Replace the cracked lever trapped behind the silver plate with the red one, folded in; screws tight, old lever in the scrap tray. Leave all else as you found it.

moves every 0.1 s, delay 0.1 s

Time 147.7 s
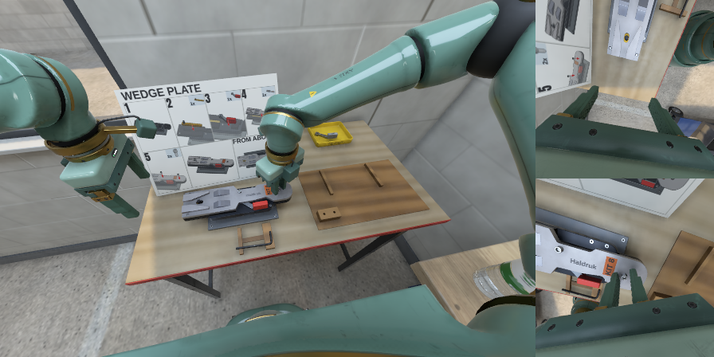C552 R504599323501600500564500577019e568510315 L429577304500600501519501402088e370524261 E490552

hold
hold
R500499499500525500481e499500500
R500499499500550500500
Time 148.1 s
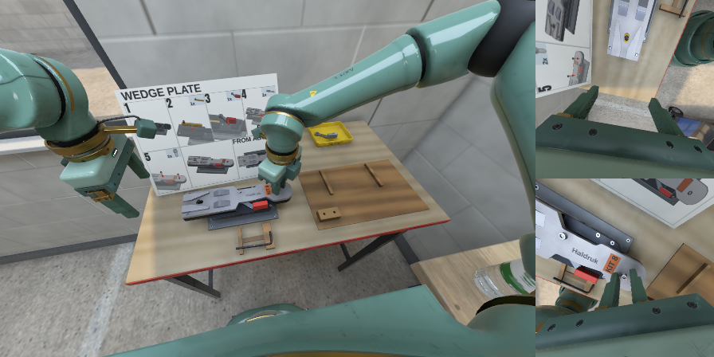C552 R504599323500600500564500577019e568510315 L429577304500600501519501402088e370524261 E490552

R500500499500559500500
R501500500500559500500
R501500500500560500500
R501500500500560500500
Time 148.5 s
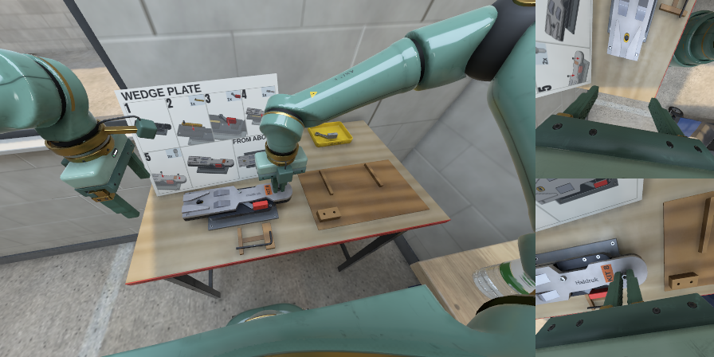C552 R504599322500600499600500500009e569513316 L429577304500600501519501402088e370525261 E490552

R501500500500560500500
R500500500500560500500e501505501
R500500500500560500500
R500500500500559500500
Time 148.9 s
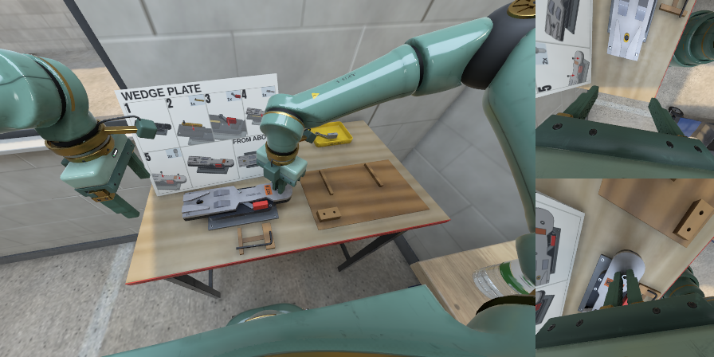C552 R505599322500600499562500421009e570515317 L429577304500600501519501402088e370525261 E490552

R500500500500559500500
R500500500500560500500
R500500500500560500500
R500500500500560499500
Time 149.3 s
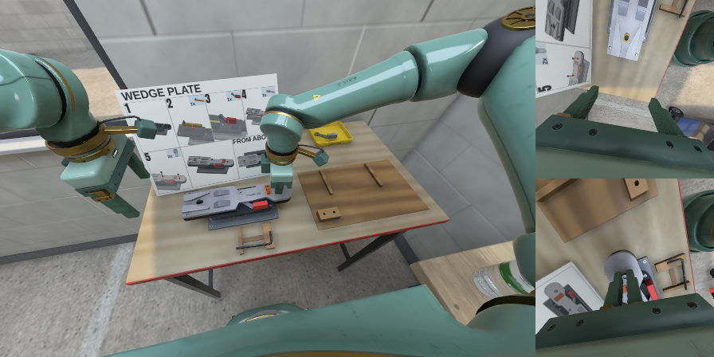C552 R504600321499600500477500403009e572519317 L429577304500600501519501402088e370525261 E490552

R500500500500559499500
R500500500501559500500e501507501
R500500500501560500500
R500500500500560500500
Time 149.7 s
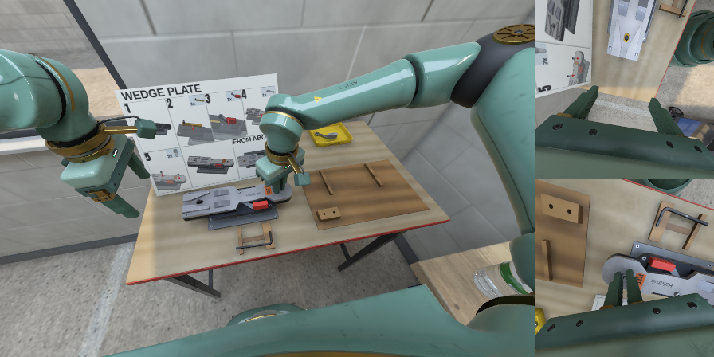C552 R504599321500600501410500457009e573522317 L429577304500600501519501402088e370524261 E490552

R500500500500560500500
R500500500500560500500
R501500500500559500500
R501500500500559500500
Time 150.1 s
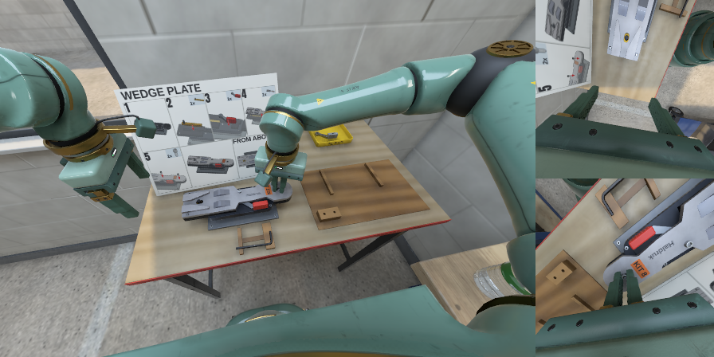C552 R503599321500600500410500544009e575528318 L429577303500600501519502402088e370524261 E490552

R501500500500560499500
R501500500500560499500e501509500
R501500500500560500500
R501500500500555500500
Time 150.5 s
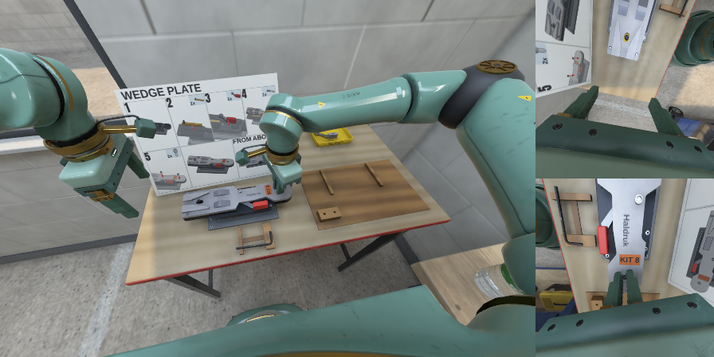C552 R503599322501600500479500598009e576533318 L429577304500600501519501402088e370524261 E490552

R501500500500534500500
R501500500500513500500
hold
hold
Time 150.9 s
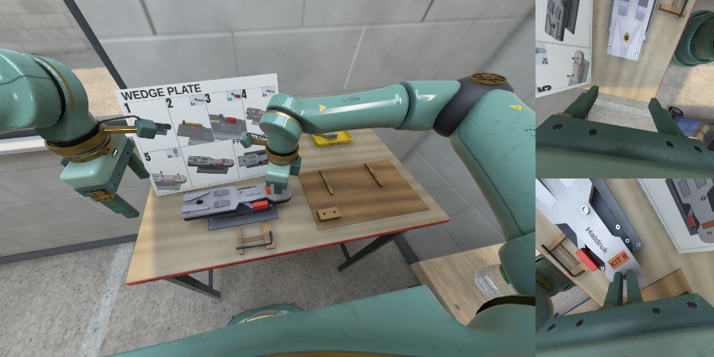C552 R503599322500600500521500598009e576535318 L429577304500600501519501402088e370525261 E490552

R501500500500474500514
R501500500500449500509
R501500499500440500500
R500500499500440500500
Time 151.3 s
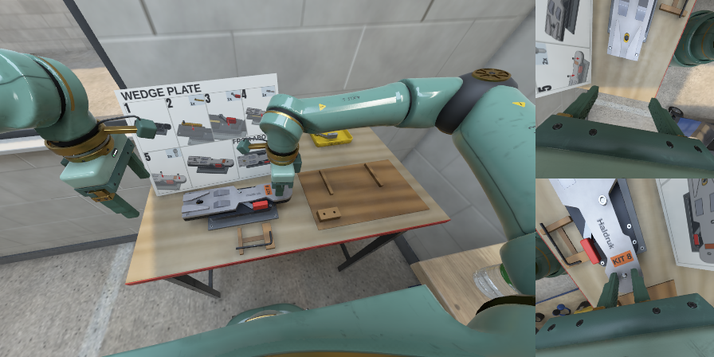C552 R503600322500600500474500597018e575532318 L429577304500600501519501402088e370524261 E490552

R499499499500440500500
R500499500500440500500
R501500500500440500500e495486500
R500500500500440500500
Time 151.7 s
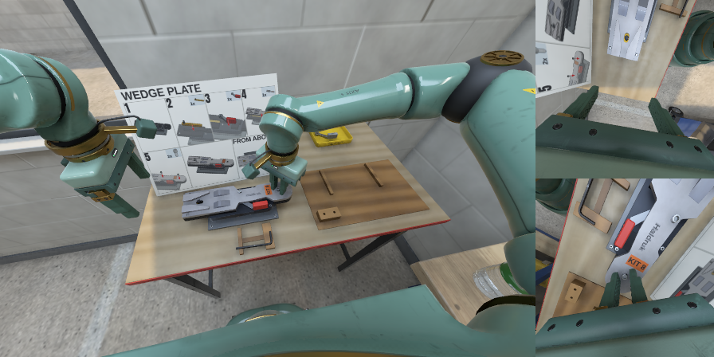C552 R503600322501600500408501539018e574526318 L429577304500600501519501402088e370525261 E490552

R500499499500441500500
R500498499500441500500
R500499499500440501500
R500499500500440501500
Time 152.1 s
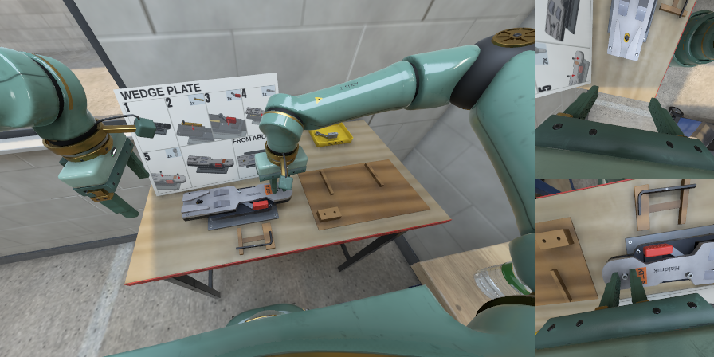C552 R504599321500600501412501453018e573521317 L429577303500600501519501402088e370524261 E490552

R500500500500440500500
R500500500500440500500
R501499499500441500500
R501499500500441500500
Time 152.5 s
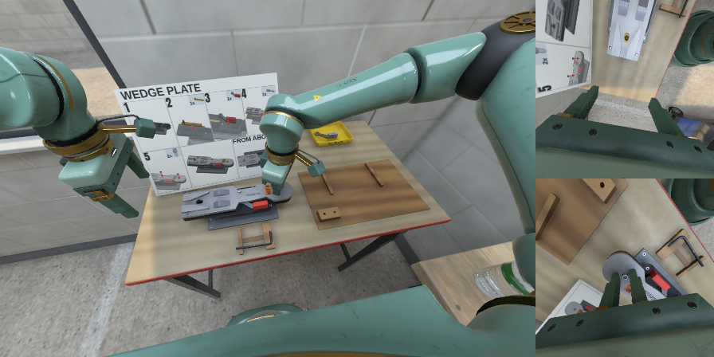C552 R505599321500600500483500402018e571517317 L429577303500600501519501402088e370524261 E490552

R500500500500440500500e496488498
R499499500500440500500
R500499499500440500500
R501500499500441500500
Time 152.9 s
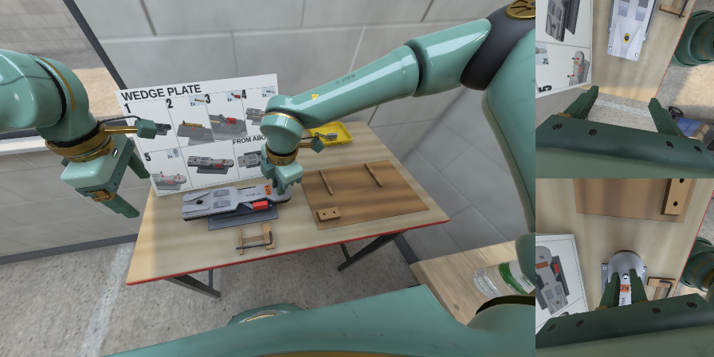C552 R505600322500600500566500425018e569514316 L429577304500600501519501402088e370525261 E490552

R500499500500441500500
R500499499499440500500
R500500499500440500500
R500500499500440500500
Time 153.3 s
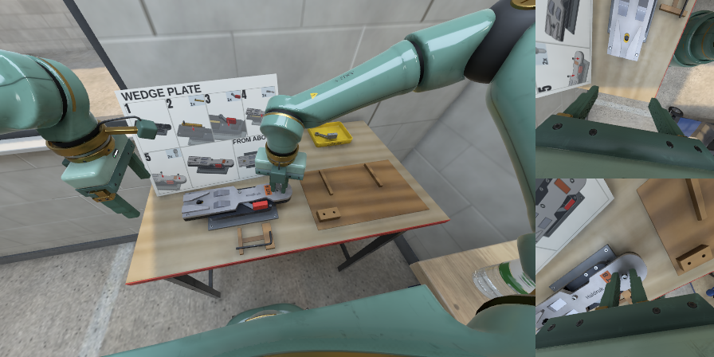C552 R504600322500600499600500505018e569512316 L429577304500600501519501402088e370525261 E490552

R500499500500440500500
R500499500500445500500
R500500499500466500500
R500500499500487500500
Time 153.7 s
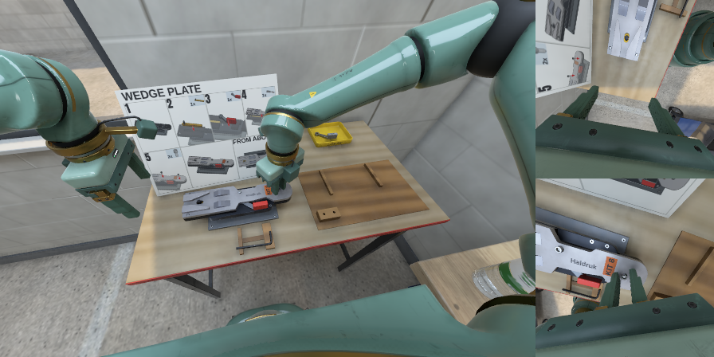C552 R504600323500600499564501577018e568510316 L429577304500600501519501402088e370525261 E490552

hold
R501499500
R501499500500505500482
R500499500500526500500
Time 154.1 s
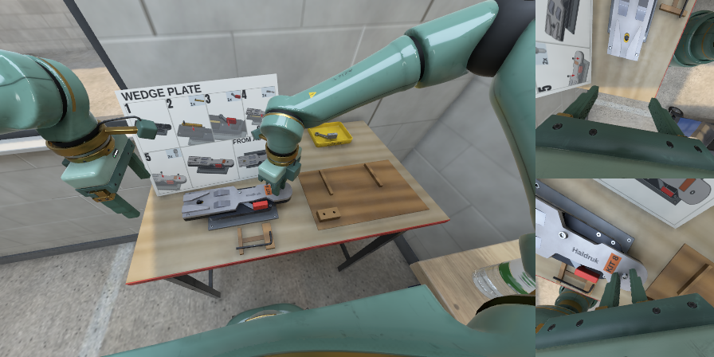C552 R504600323500600499561501580018e568510315 L429577304500600501519501402088e370525261 E490552

R500500499500548499500
R500500500500558499500
R501500500500559500500
R501500500501559500500
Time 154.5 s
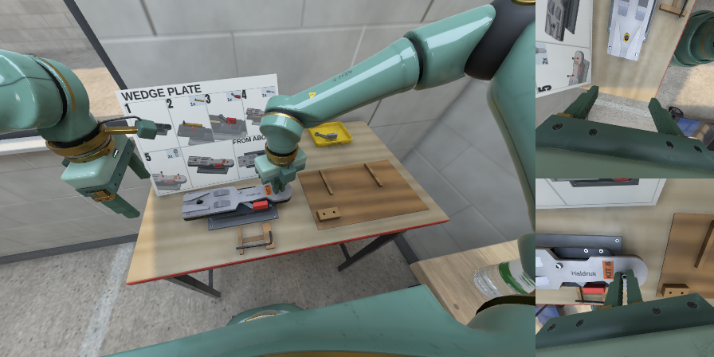C552 R504600322500600499598500522008e569512316 L429577304500600501519501402088e370525261 E490552

R501500501501560500500
R501500501500560500500e501504501
R501500501500560500500
R501500501501560499500
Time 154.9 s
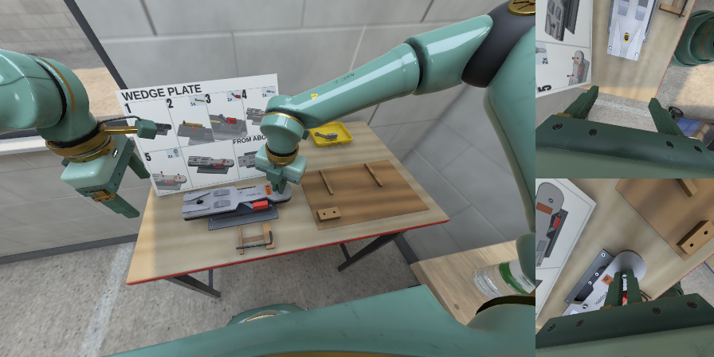C552 R505599322499600499578500438008e570513316 L429577303500600501519501402088e370524261 E490552

R501500501501560499500
R501500501500560500500
R501500500500560500500
R501500500501560500500
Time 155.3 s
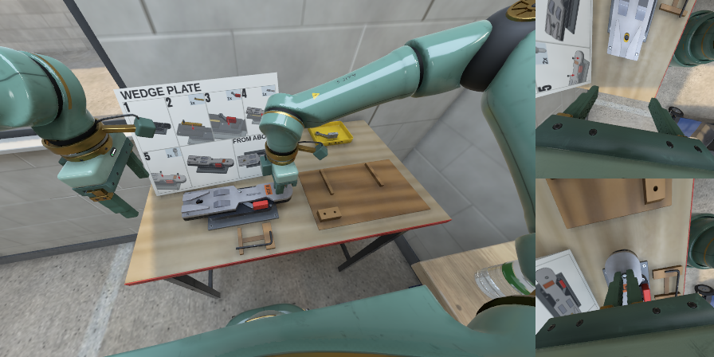C552 R504599321499600500499500400008e571517317 L429576303500600502519502402088e370524261 E490552

R501500500501559500500
R501500500500559500500
R501500500500560500500
R501500500500560499500
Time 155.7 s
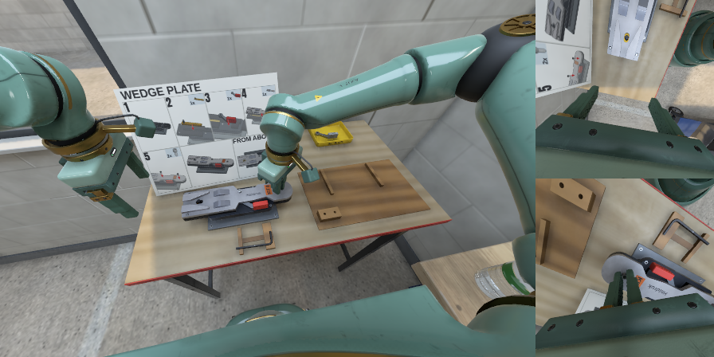C552 R504599321500600501422500438008e573521317 L429576303500600501519501402088e370524261 E490552

R500500500500560500500
R500500500500560500500e503507500
R500500500500560500500
R500500500500559500500
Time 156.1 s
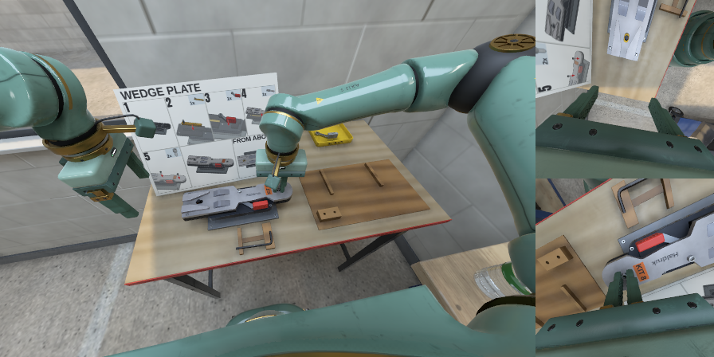C552 R503600321500600500403500523008e574526318 L429577304500600501519501402088e370524261 E490552

R500500500500559500500
R500500500500560500500
R500500500500560500500
R500500500500560500500
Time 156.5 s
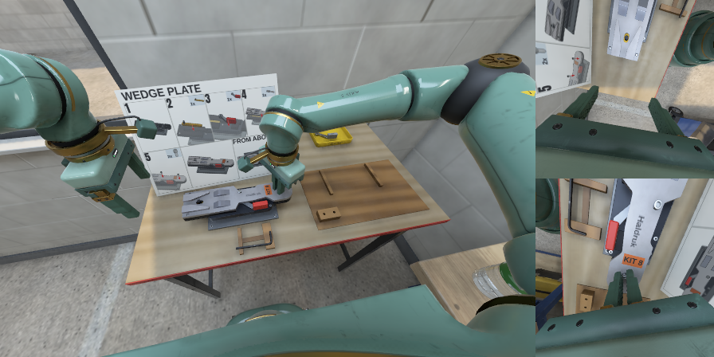C552 R503600322501600500458500591008e575531318 L429577304500600501519501402088e370525261 E490552

R500499500500555500500
R500499500500534500500
R500499500500513500500
hold
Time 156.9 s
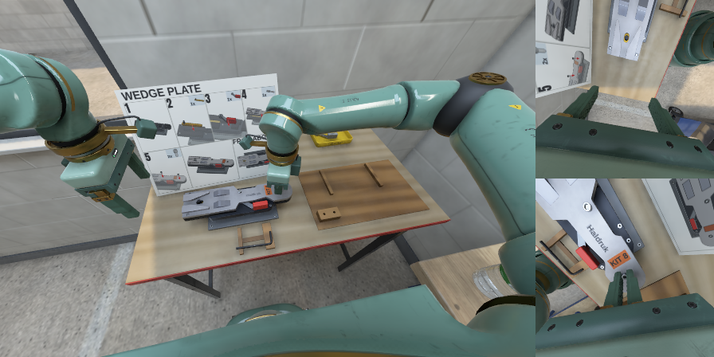C552 R504600322501600499520500598008e576535318 L429577304500600501519501402088e370525261 E490552

hold
R500500500500474500514
R500500500500449500510
R500499500500440500500
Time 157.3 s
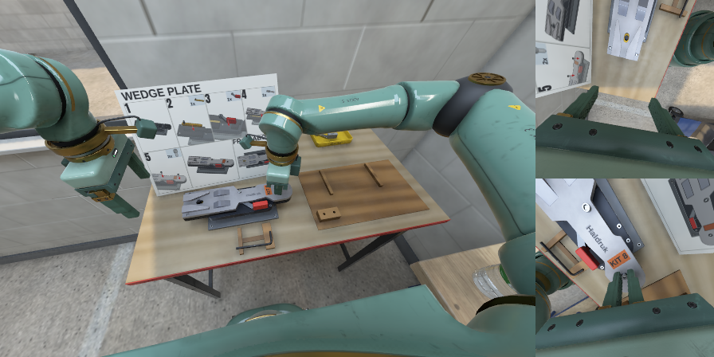C552 R503600322501600500496500600021e575533318 L429577304500600501519501402088e370525261 E490552

R500499499500440500500e498483500
R500499499500440500500
R500499500500440500500
R500500500500440500500
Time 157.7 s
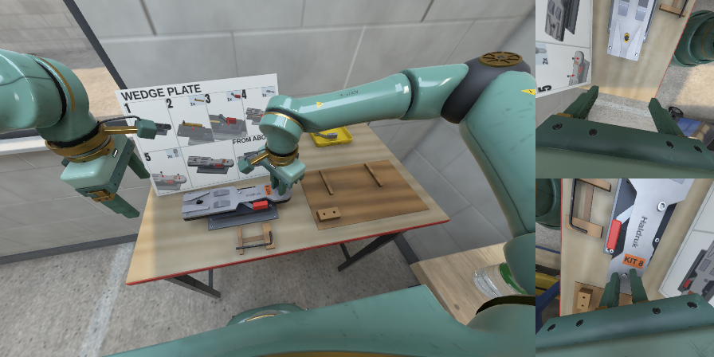C552 R503600322501600501419500559018e574527318 L429577304500600501519501402088e370525261 E490552

R500500499500441500500
R500499499499441500500
R501499499499440500500
R500499500500440501500
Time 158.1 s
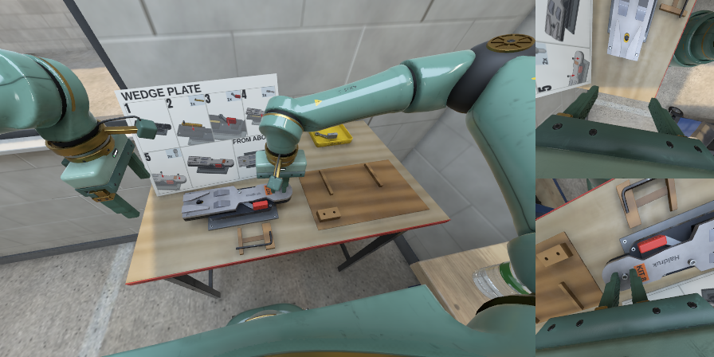C552 R504600321501600500404501473018e573522317 L429577304500600501519501402088e370525261 E490552

R500499500500441501500
R500500499500441500500
R500500499500440500500
R500499500500440500500
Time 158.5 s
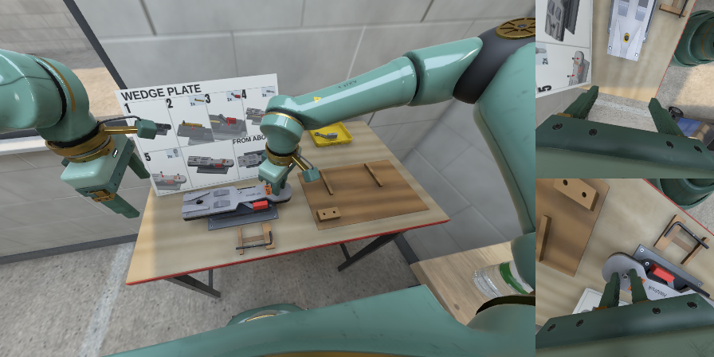C552 R504600321500600500461500408018e571519317 L429577304500600501519501402088e370525261 E490552

R500499500500440500500
R501499500500440500500
R501500499500440500500
R500500500500441500500
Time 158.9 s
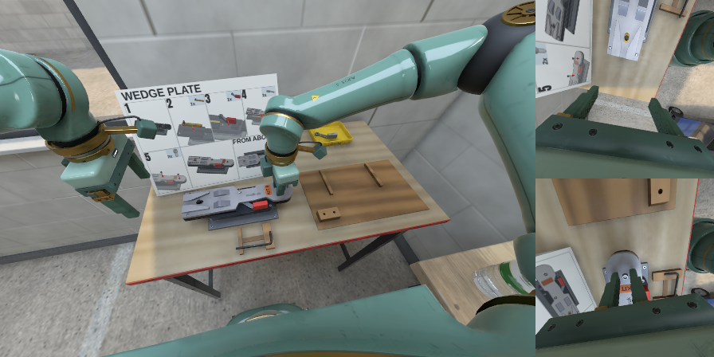C552 R505600322500600500548500412018e570515317 L429577304500600501519501402088e370525261 E490552

R500499500499441500500
R500499500500440500500e496489499
R500500500500440500500
R500500499500440500500
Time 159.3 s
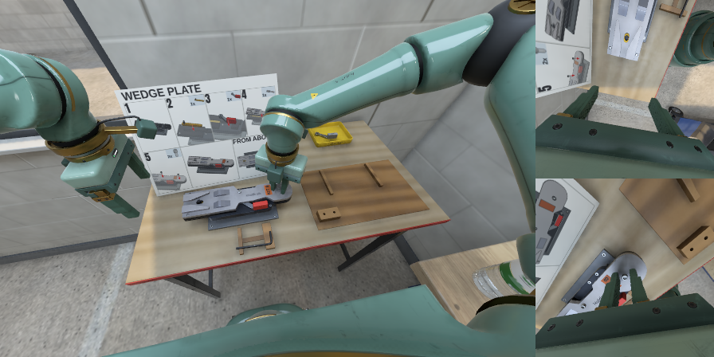C552 R505600322500600500598500483018e568511316 L429577304500600501519501402088e370525261 E490552

R500499499500441500500
R500499500500441500500
R500499500500444500500
R500500500500465500500
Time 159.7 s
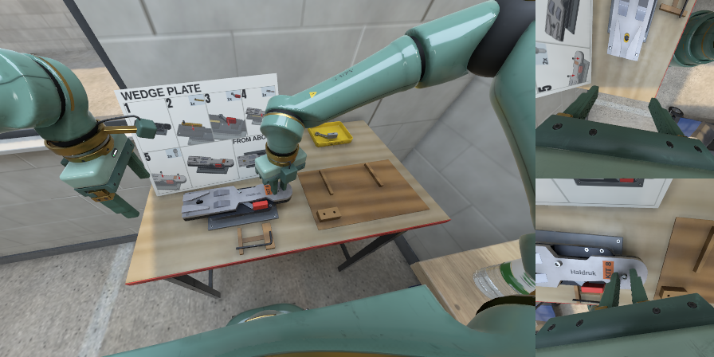C552 R504600323500600499576500565018e568510315 L429577304500600501519501402088e370524261 E490552

R500500499500488500500
hold
hold
R501499500500525499482
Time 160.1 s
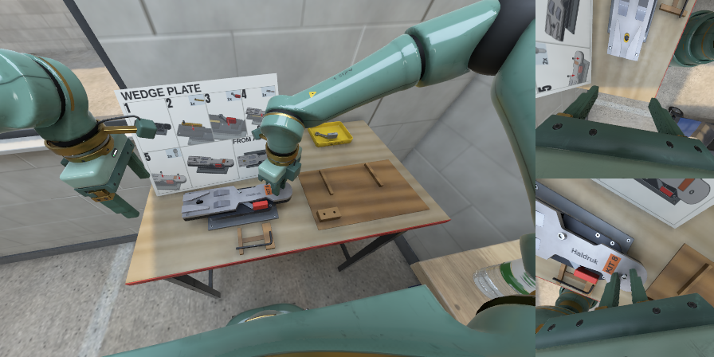C552 R504600323500600499561500580018e567510315 L429577304500600501519501402088e370524261 E490552

R501499500500550499500
R500499499500559500500
R501499500501560500500
R501499500501560500500
